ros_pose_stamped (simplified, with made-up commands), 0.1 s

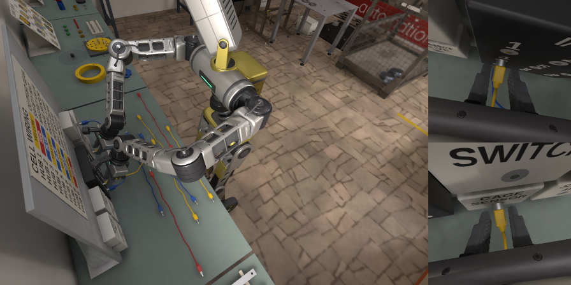R 578 -158 896, 54 -22 -81, 0 -97 26, 25. L 579 45 935, 54 -1 -84, -1 -100 0, 25. Base. Camera 486 563 1743, -37 -47 -80, -84 53 8
right_pose: {position: {x: 0.5785, y: -0.1579, z: 0.8956}, orientation: {x: 0.952, y: 0.036, z: 0.278, w: 0.127}}
right_gripper: {position: 0.0252}
left_pose: {position: {x: 0.5787, y: 0.0450, z: 0.9350}, orientation: {x: 0.960, y: -0.002, z: 0.279, w: 0.003}}
left_gripper: {position: 0.0252}
base: {forward: 0.0000, left: 0.0000, turn_left: 0.000}

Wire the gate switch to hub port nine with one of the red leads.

right_pose: {position: {x: 0.5713, y: -0.1549, z: 0.9108}, orientation: {x: 0.952, y: 0.034, z: 0.278, w: 0.127}}
right_gripper: {position: 0.0258}
left_pose: {position: {x: 0.5723, y: 0.0472, z: 0.9507}, orientation: {x: 0.960, y: -0.002, z: 0.279, w: 0.003}}
